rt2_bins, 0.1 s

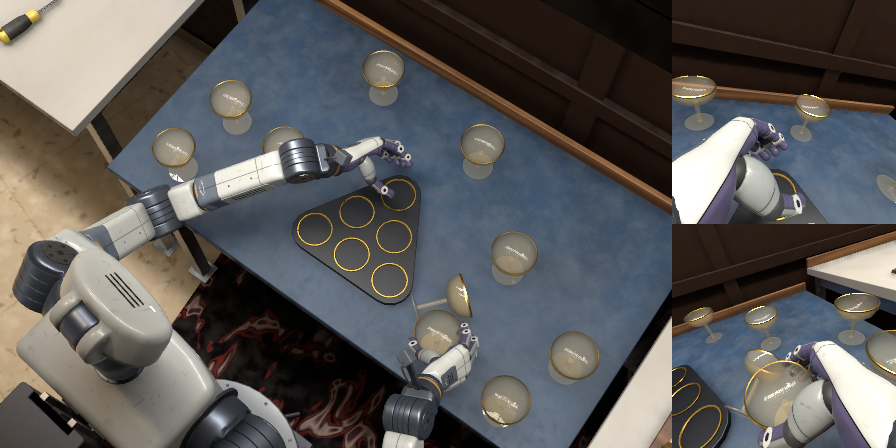R 474 -296 853, 43 60 -67, 82 -58 0, 81, tips 15 -3 124, 21 96 125, 4 90 125, -12 88 122, -27 92 108. L 675 -31 867, 16 -73 -66, -98 -22 0, 58, tips 15 -10 124, 21 -84 126, 4 -84 125, -12 -84 122, -27 -85 109. Base. Camera 39 -521 2560, 26 28 -92, 65 -76 -5

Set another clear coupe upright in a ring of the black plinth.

0 128 128 128 128 128 128 80 128 133 129 128 126 128 128 128 128 128 128 128 128 128 128 128 128 128 128 128 128 100 128 128 128 128 128 128 128 128 128 128 128 128 128 128 128 128 128 128
